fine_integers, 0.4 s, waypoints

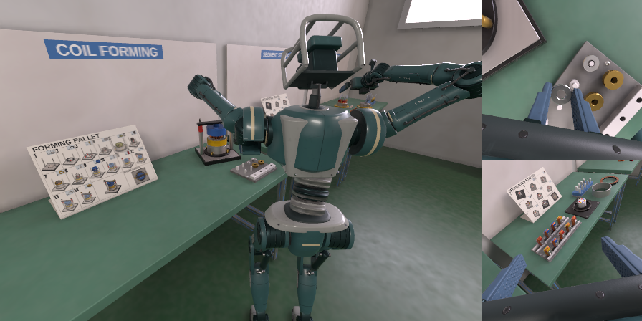R 403 -321 444, 89 0 -47, 1 -100 0, 110. L 434 218 88, 17 -6 -98, -33 -94 0, 29. Base. Camera -742 276 599, 90 -3 -43, -2 -100 2
40286,-32096,44422,-26875,-88,-16232,11000,43373,21788,8843,30525,-5222,2818,2877,0,0,0

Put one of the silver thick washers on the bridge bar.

40261,-32072,44444,-26879,-87,-16236,11000,45486,35320,18455,31058,-2179,2789,0,-3,0,-1
